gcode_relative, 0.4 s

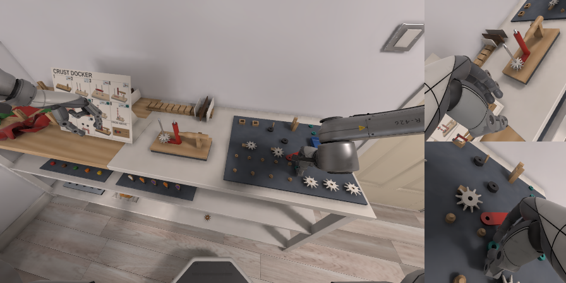R 483 -342 18, 0 0 -100, 94 -35 0, 4, tips 17 37 122, 19 66 123, 7 48 68, -11 46 61. L 511 406 204, 0 0 -100, -78 62 0, 30, tips 15 -28 135, 26 -74 136, 7 -74 135, -11 -44 71. Base. Head 0 46. Camera 134 1 530, 70 0 -72, 0 -100 0

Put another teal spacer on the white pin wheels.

T1 G91 G1 X-0.2 Y0.5 Z6.4 A0.0 B0.0 C0.0 S0.0
T2 G91 G1 X0.0 Y0.0 Z0.0 A0.0 B0.0 C0.0 S29.8
